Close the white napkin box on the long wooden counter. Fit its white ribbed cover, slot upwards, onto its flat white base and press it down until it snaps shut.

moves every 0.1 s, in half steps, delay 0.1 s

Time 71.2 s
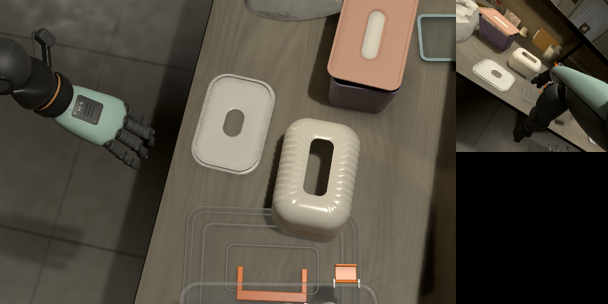C570 R448771363500600500597500478096t515488623i526605624m505606625r484606622l460602603e380729419

hold
Rm500498500
Rm500481499r501490501l500498501
Rm500456485r504458494l505476507
Rm500444462r505437467l511447495
Ri500499500m500458456r504448447l512439467
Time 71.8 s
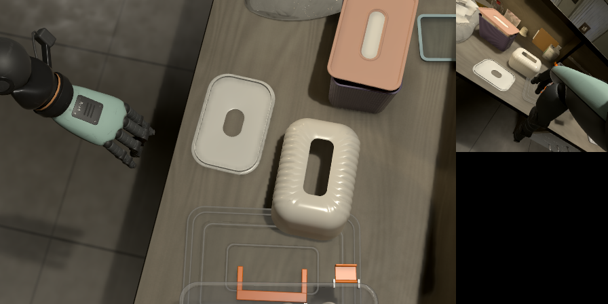C570 R448771363500600500597500478081t515488623i526605624m505562610r488563614l466576610e380729419

Rm500482468r501477457l507461453
Rr500496478l502489465
Ri500501500m500499494r500499493l499502485
Ri500499501m500500496r500500495l500501494
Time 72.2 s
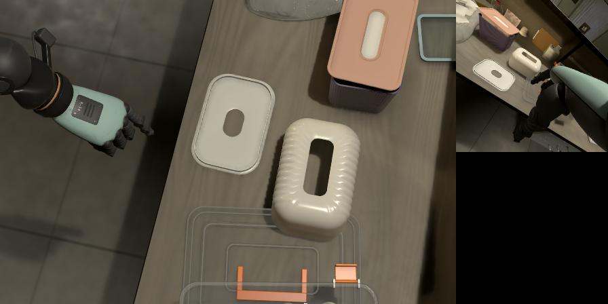C570 R448771363500600500597500478071t515488623i526604625m505544578r489540571l473537564e380729419

R517496498501506498500t500503501i499492501
R544488497501514496500t500507501i499488501r500501498
R568482496502522494500t500510501i499488500
R583478496503528493500t500511501i499489500
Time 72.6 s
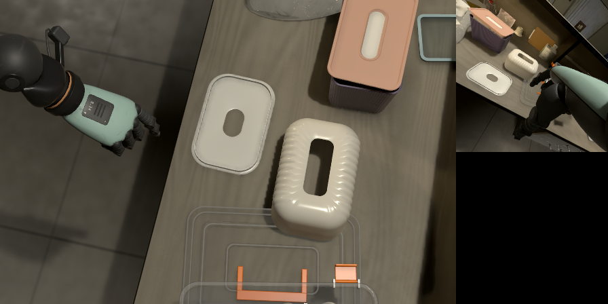C570 R457768362503600501595498468059t515495624i525593626m505544575r489540566l473537560e383729420

R590474494503532490500t500511500i499490500
R590474494503532490500t500511500i499489500
R589476495502532491500t500511500i499489500
R592474495500532490500t500511500i499489500
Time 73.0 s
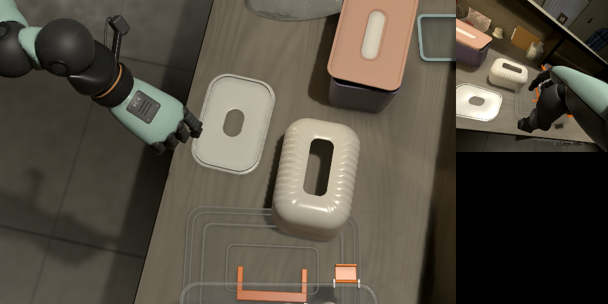C570 R475764361509600503586494449041t515506624i524581626m505544575r489540566l473537560e389729423

R592474495500530490500t500510500i499489500
R590474494500530490500t500509500i499489500
R590474494502532491500t500508500i499489500
R589476495502532491500t500509500i500494500
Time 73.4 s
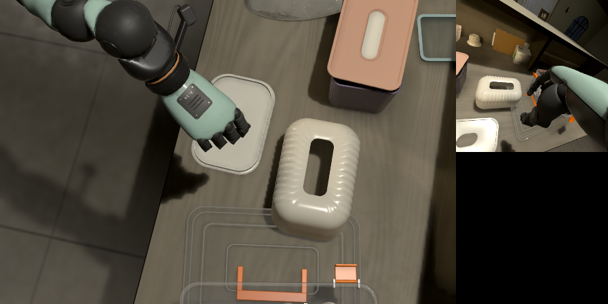C570 R495758360517599503571490430023t515518625i522568626m505544575r489540566l473537560e400726425

R592476495500532490500t500510500i500496500
R592476495501532493500t500505500
R592474495501532493500t500508498i499489497m500500498r500500499l500500499
R593472493502532491500t500501500i500499500m500500499r500500499l500500499
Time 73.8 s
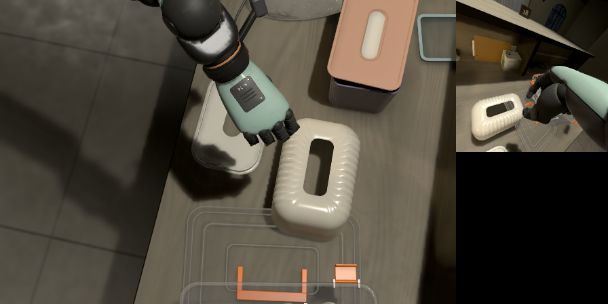C570 R516753358523597501552488415011t515527625i522562626m505544575r489540566l473537560e417717426

R581478496502528491500t500503500r500499500l500501500
R568480496501524493500t501507498i500496498m500500499r500500499l500500499
R541488497500516497500t500501500i500502500m500500501r500500501l500500501
R517492498t499500500
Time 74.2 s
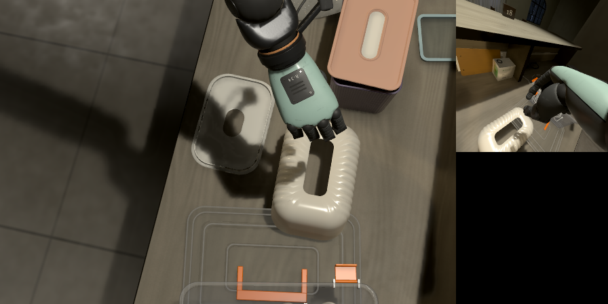C570 R532749357529596497533487407002t516533623i521557624m505544573r489540565l473538559e435701425

Rt499498501r500500501l500500501
hold
hold
R500504500
R500512500e500512500
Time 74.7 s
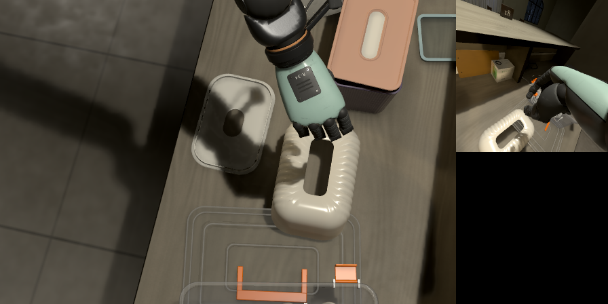C570 R533748357528596496532487406006t515532624i522561625m505544574r489540566l473538560e438698425

R500524500e500526500
R500534500e500538500
R500542500e500542500
R500550500e498542499
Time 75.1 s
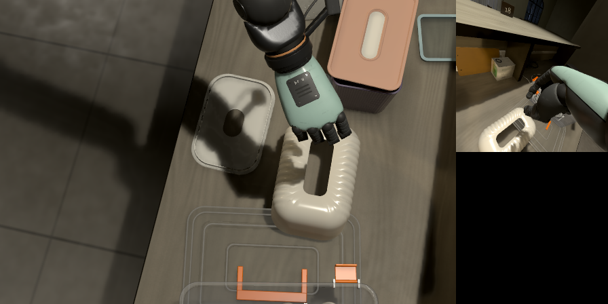C570 R533755357528596496532487406006t515532624i522561625m505544574r489540566l473538560e438705425

R500550500e498540499
R501544498e500540500
R500542500e500542500
R500544500e500542500
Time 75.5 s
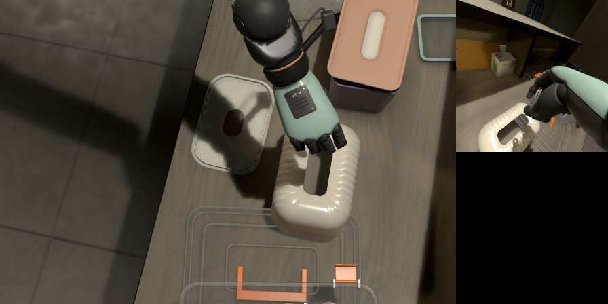C570 R533765357528596496532487406006t515532624i522561625m505544574r489540566l473538560e438714425

R500544500e500542500
R500540500e500544500
R500540500e499544502
R500544500e500544500
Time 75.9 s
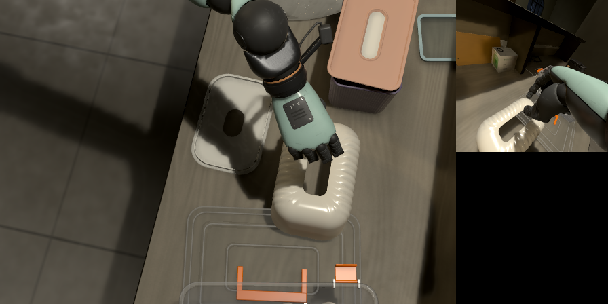C570 R533775357528596496532487406006t515532624i522561625m505544574r489540566l473538560e438724425

R500544500e500544500
R500542500e500544500
R500542500e500544500
R500542500e500544500
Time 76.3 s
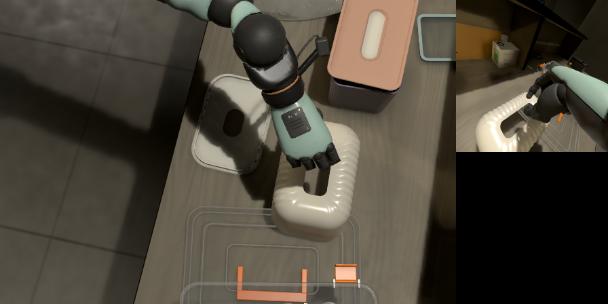C570 R533785357528596496532487406006t515532624i522561625m505544574r489540566l473538560e438734425

R500540500e500544500
R500534500e499544502
R500524500e499534502
hold
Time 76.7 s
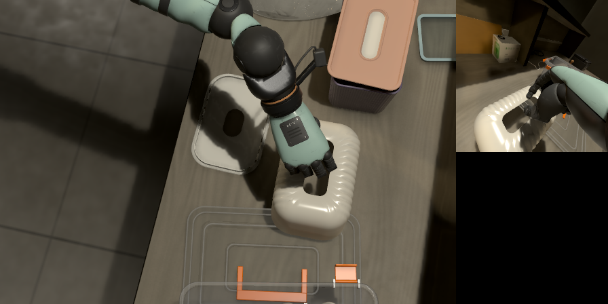C570 R533793357528596496532487406006t515532624i522561625m505544574r489540566l473538560e438743425

hold
hold
hold
R500502500
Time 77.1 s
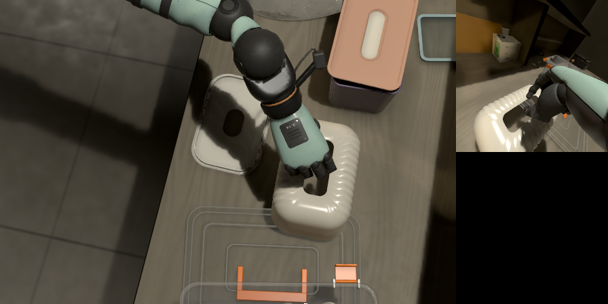C570 R533793357528596496532487406006t515532624i522561625m505544574r489540566l473538560e438743425

R500502500
R498516499
R497536497
R497544497500500497500
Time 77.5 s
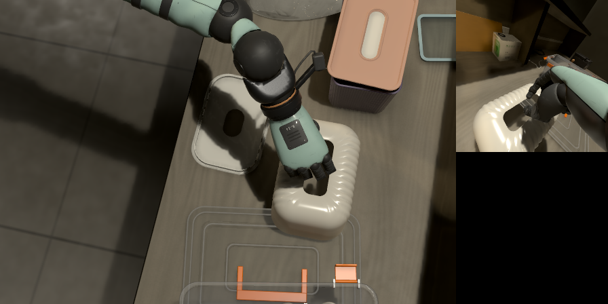C570 R533797357528596496532487406006t515532624i522561625m505544574r489540566l473538560e438743424

R498540499t500498500i500501500
R500526500t500495500i500505500
R500510500t500491500i501508500
Rt499486501i501515501
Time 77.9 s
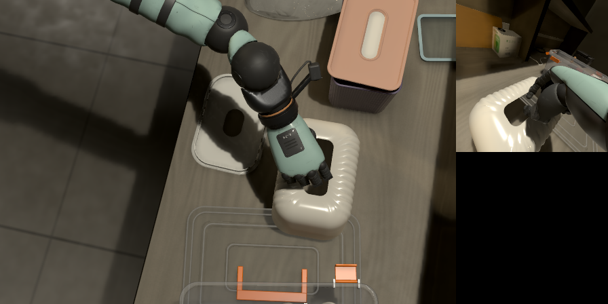C570 R533802356530595496532486406006t516531624i522561624m505544574r489540566l473538560e438743424

Rt499480500i502521501
Rt497475500i502527501
Rt495470499i503532500
Rt497478498
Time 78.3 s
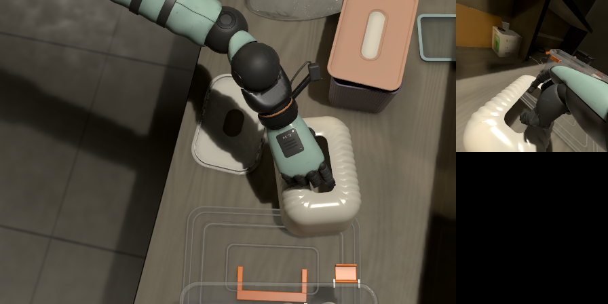C570 R533803357530595496532487406037t516512624i524582625m505544574r489540566l473538560e438743424

Rt499488499i501508500
hold
Rt499493500i501507500
R500506500t498493499
R500512500t499501500i500502500
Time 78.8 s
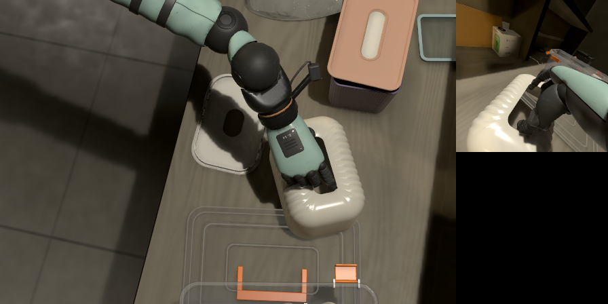C570 R533803357530595496532487406049t516502624i524587626m505544574r489540566l473538560e438743424

R498516499t499501500i500499500m500500499r500500499l500500499
R497520500
Rt498499500i500502500
Rt499493500i501509500
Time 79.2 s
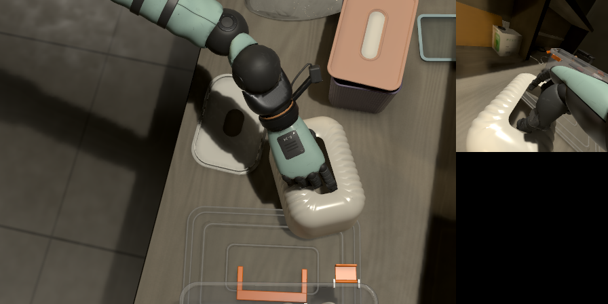C570 R533804356530595497532487406046t516504625i524585626m505544574r489540566l473538559e438741423

R496510502t499490500i501513500m500500501r500500501l500500501
Rt499489500i501514500
Rt498489498i501516498
Rt498489497i502516497
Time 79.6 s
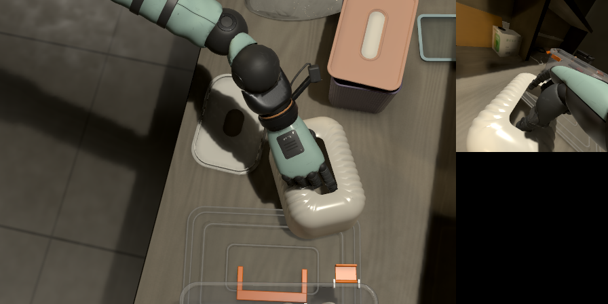C570 R533805356530595496532486406054t516499626i524591627m505544574r489540566l473538560e438742424

Rt498489497i502516496
Rt497486496i502518495
Rt497485496i502519495
Rt497484495i502521494
Rt496482495i502522494
Rt496482494i502523492
Rt496480494i503524492
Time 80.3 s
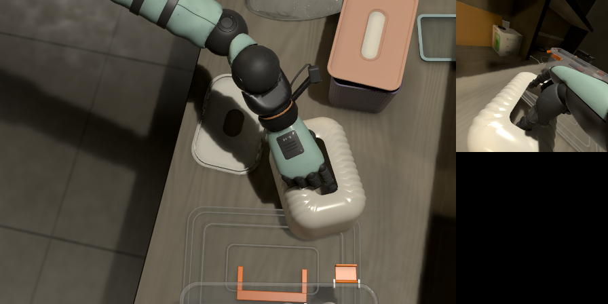C570 R533805356530595496532487406056t516498626i525593628m505544575r489540566l473538560e438742423

Rt497484495i502521493
R498498499t499494498i501509497m500500499r500500499l500500499
R498486499t499495499i501507498e500482500
R498466499t499495499i501506499m500500498r500500498e500464500
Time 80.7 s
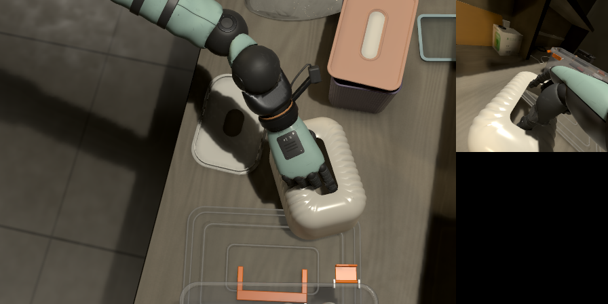C570 R533805356529596497532487406054t516499626i525593628m505544574r489540566l473538560e438742423

R501448498l500500499e499458502
R500444500e499460502
R500448500e499458502
R503454500e500456500
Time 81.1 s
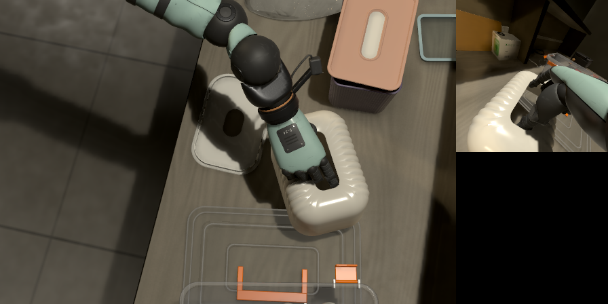C570 R532795356529596496532487406056t515499626i525595628m505544573r489540564l473538558e438733424

R500460500e501456498
R500466500e503454500
R500482500e504466498
hold
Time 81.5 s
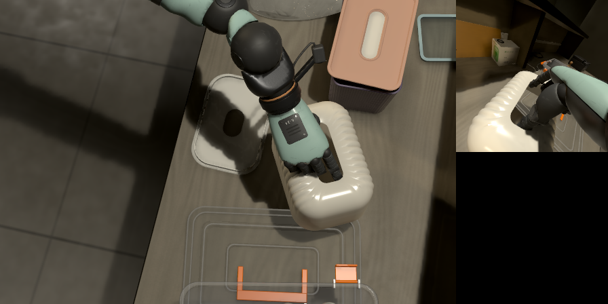C570 R533786356529595496532486406056t515499626i525595628m505544573r489540564l473538558e438723423

hold
hold
R501496498
hold
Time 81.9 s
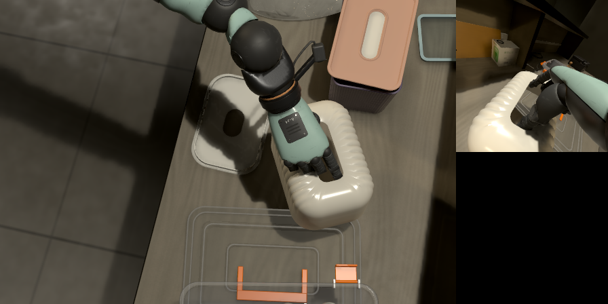C570 R533786356530595496532486406055t515499626i525595628m505544573r489540564l473538558e438722423

R487500510500504500500
R469500526502508501500
R448506548502514501500
R433506557503522500500
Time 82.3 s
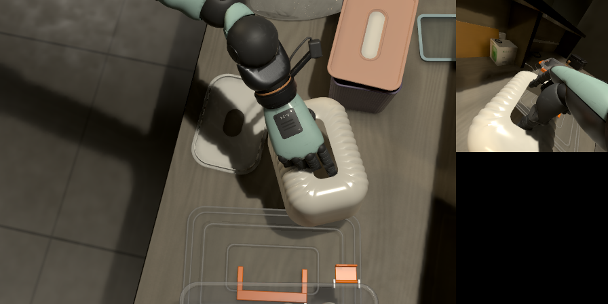C570 R528786360529596496528487405055t515499626i525595628m505544573r489540564l473538558e433731429

R426512566504528501500
R424514565504528501500
R427520564503528503500
R425528563503528503500
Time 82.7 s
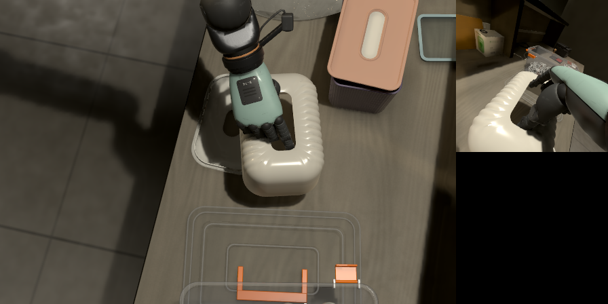C570 R512788374529596493508490401055t515499626i525595628m505544573r489540564l473538558e424742441

R435534558503526503500
R444544547503524503500
R461546532502520501500
R479542519502516501500
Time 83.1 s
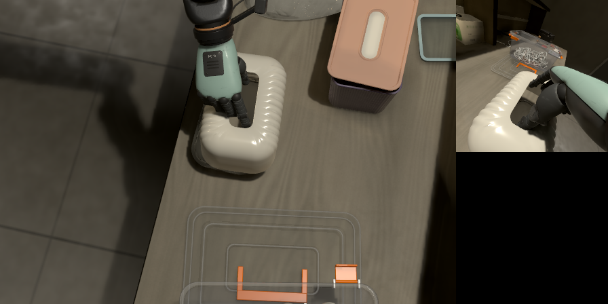C570 R499795385526596490491492401055t515499626i525595628m505544573r489540564l473538558e420746447

R492528506502510501500
hold
hold
hold
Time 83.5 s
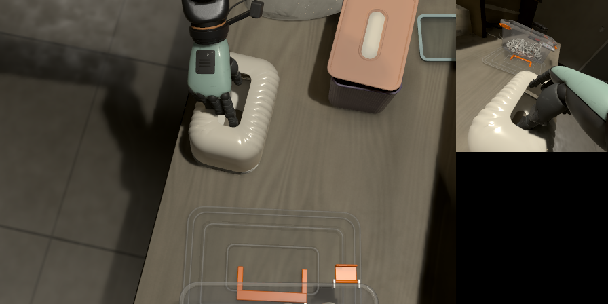C570 R496802387525596488484492402055t515499626i525595628m505544573r489540564l473538558e420746449

R500500500
R499506502
R499512504503500500500
R499512504
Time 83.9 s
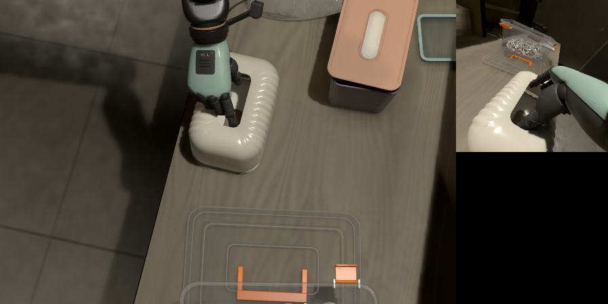C570 R496802387525596489484493402055t515499626i525595628m505544573r489540564l473538558e420746449

R500510500
R500508500
R500508500
R498508499
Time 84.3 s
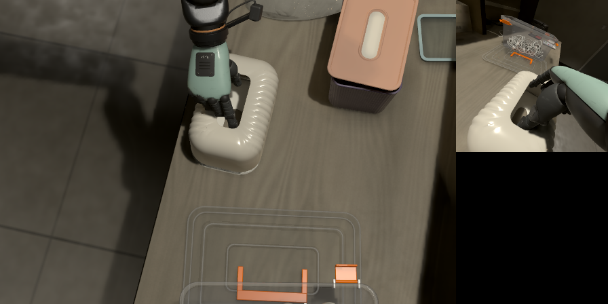C570 R496805388525596490484494402055t515499626i525595628m505544573r489540564l473538558e420746449

R497510500
R499510502
R497512503
R497514503
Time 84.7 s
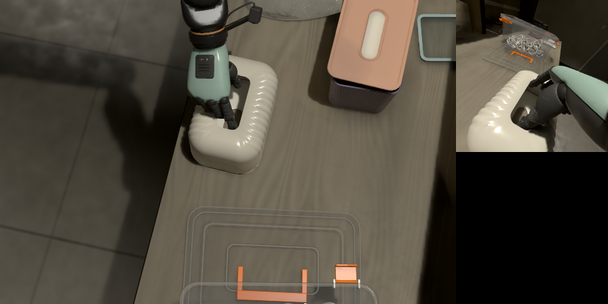C570 R496806388525596490484494402055t516499626i525595627m505544573r489540564l473538558e419747448

R496514502
R495518503
R495522503
R493526505
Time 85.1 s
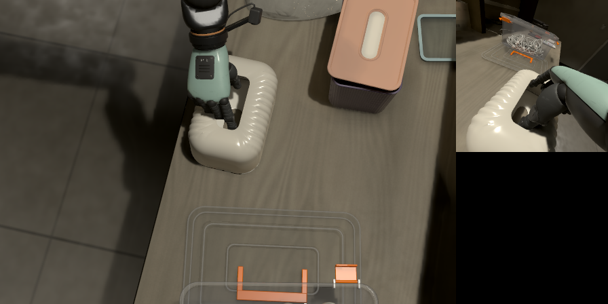C570 R496807388525596489484493402056t516498626i525595627m505544572r489540564l473538558e420746449

R492528506
R492530506
hold
hold
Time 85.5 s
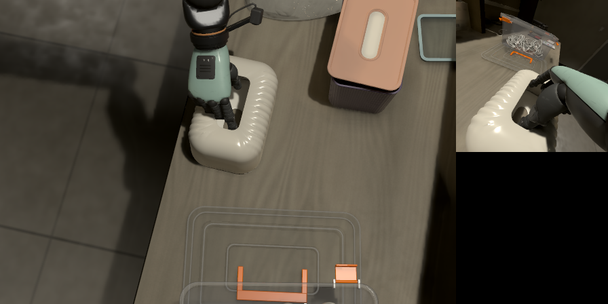C570 R496807388524596488483492402057t516498626i525595627m505544572r489540564l473538558e420746449

R493516505t499496499
R496506505i501506498m500499503r500500502l500500501
R497504503t499499498i500503498
Rt500503499i500498499
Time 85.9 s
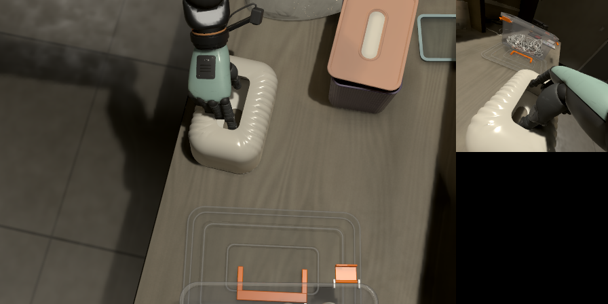C570 R496807388524597489484493402057t516498626i525596627m505544572r489540565l473538558e420746449

Rt500505499i500495499
Rt500505499i500497498
Rt499507499
Rt499501499i500499498
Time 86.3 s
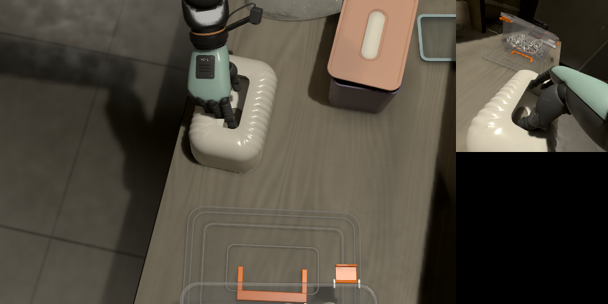C570 R496807388525596489484493402045t516506625i524589627m505543573r489540566l473538559e420747449

Rt499502499i500498499
Rt500502500i500496500
Rt500504500i500495500m500500501
Rt501517498i499482498m500500499r500501498l500500498
R497506500t502528495i498473495m500500497r500500497
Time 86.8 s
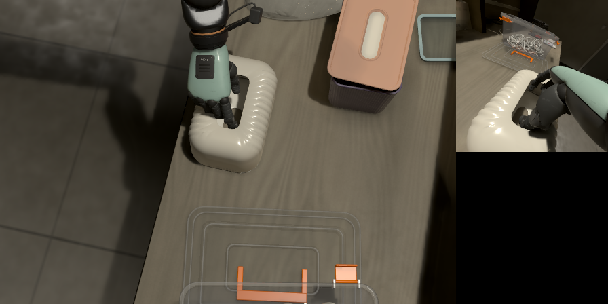C570 R496807388525596489484493402035t515512624i524582626m505543573r489540566l473538559e419747449

R497504500t499496500i500503500m500500501r500500501l500500501
R496492502500500497500m500500503
R497476503498500493500
R499456502493500484500
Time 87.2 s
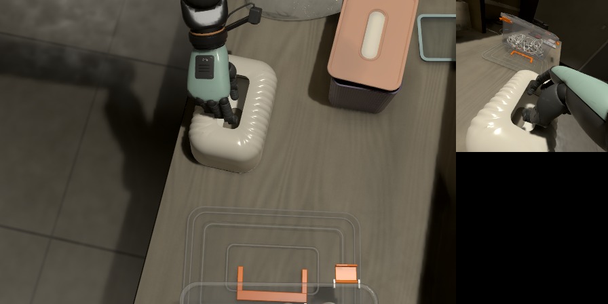C570 R495806388526596489484493402030t515515624i523579625m505543574r489540566l473538559e418748449

R496440502486500476500t500499500i500499500
R488432506484500472500t500498500i500502500m500500499
R485426509486500470500t500494500i500506500
R482432509487500474500t500491500i501510500
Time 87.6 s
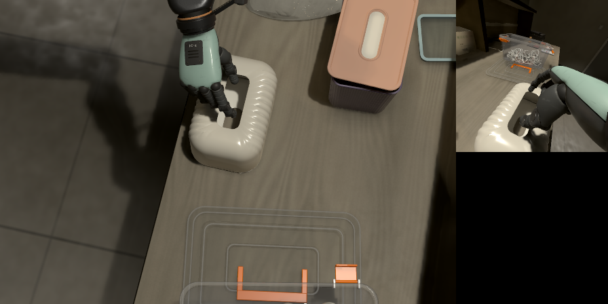C570 R495794388541590482482488402035t515512624i524580625m505543575r489540566l473538560e410752451

R482446509488500480500t500489500i501511500
R491470505492500488500t500489500i501511500
R496490502t501489500i501511500
Rt501489499i501510499
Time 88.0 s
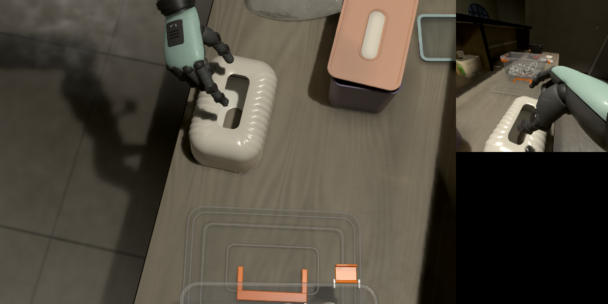C570 R492782390553581475480483403054t514500624i525594626m505543574r489540566l473538560e402756453

Rt501492499i501507499
Rt500495499
hold
hold
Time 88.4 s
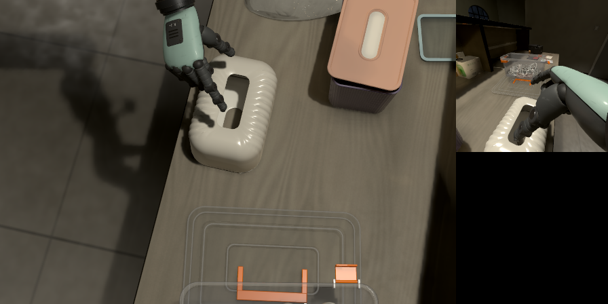C570 R492782390554581475480483404071t515488623i526605625m505543574r489540566l473538560e402756453

hold
hold
hold
hold
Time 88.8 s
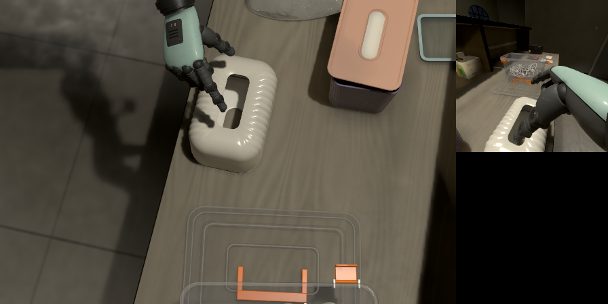C570 R492782390553581474480483404071t515488623i526605625m505543574r489540566l473538560e402756453

hold
